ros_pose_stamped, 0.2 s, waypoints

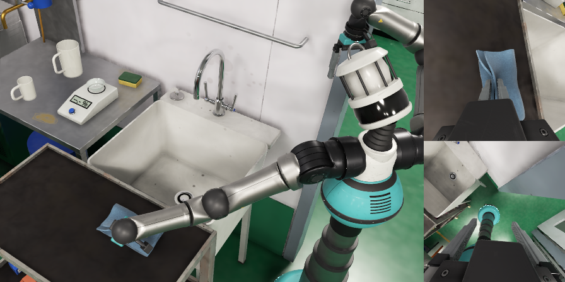R 334 -61 1287, 0 0 -100, 0 -100 0, 80. L 139 702 910, 59 3 -80, 63 -64 44, 14. Camera -708 677 2072, 70 -21 -68, -24 -97 4
right_pose: {position: {x: 0.3340, y: -0.0607, z: 1.2870}, orientation: {x: -1.000, y: 0.001, z: -0.001, w: 0.000}}
right_gripper: {position: 0.0800}
left_pose: {position: {x: 0.1390, y: 0.7025, z: 0.9105}, orientation: {x: 0.858, y: 0.407, z: 0.290, w: 0.117}}
left_gripper: {position: 0.0138}

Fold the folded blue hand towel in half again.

right_pose: {position: {x: 0.3337, y: -0.0607, z: 1.2876}, orientation: {x: -1.000, y: 0.001, z: -0.001, w: 0.000}}
left_pose: {position: {x: 0.1172, y: 0.6976, z: 0.9405}, orientation: {x: 0.865, y: 0.401, z: 0.293, w: 0.074}}
left_gripper: {position: 0.0226}
